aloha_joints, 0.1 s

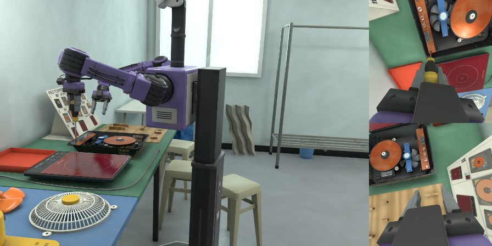R joints 110 45 54 77 -11 -79 -66, 569 -207 141, -10 57 -82, 98 18 0, 54. L joints 114 32 74 94 -38 -103 -13, 508 102 216, 0 0 -100, -97 24 0, 29. Torso joints 734. Base. Camera -405 1426 510, 27 -94 -22, -96 -29 4
[1.983, 0.552, 1.285, 1.648, -0.662, -1.802, -0.223, 0.30, 1.912, 0.781, 0.938, 1.340, -0.189, -1.387, -1.157, 0.58, 0.734, 0.000, 0.000, 0.000]

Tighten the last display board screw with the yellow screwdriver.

[1.872, 0.573, 1.418, 1.654, -0.714, -1.897, -0.768, 0.00, 1.911, 0.780, 0.938, 1.339, -0.189, -1.388, -1.157, 0.58, 0.734, 0.000, 0.000, 0.000]
